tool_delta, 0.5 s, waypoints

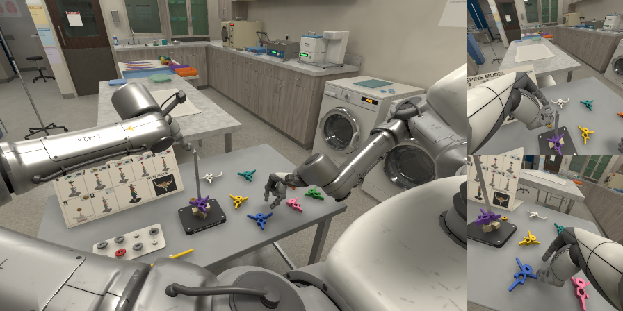R 126 559 619, -32 94 -13, -36 0 93, 11, tips 15 31 134, 17 70 135, 7 47 80, -11 44 71. L -147 325 612, 44 86 25, 47 1 -88, 9, tips 15 -32 135, 17 -69 136, 7 -47 75, -11 -45 67. Base. Camera 1394, 0 51 86, 100 0 0

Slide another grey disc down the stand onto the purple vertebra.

R498489517499500503499t501501500i500500500m500500499r500500500 L499500500500500500491t500495499i501505499m500500500r500501500 B500500500
